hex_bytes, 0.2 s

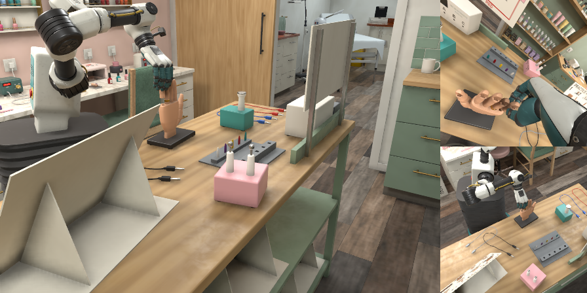R -199 286 1261, -5 100 2, 80 6 -60, 10, tips 15 34 124, 21 59 125, 4 59 125, -12 54 121, -28 55 109. Base. Camera 503, 0 38 93, 100 -1 0

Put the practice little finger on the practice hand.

80380F816808835836FFF800800800800800800800800800800800800800800800800800800
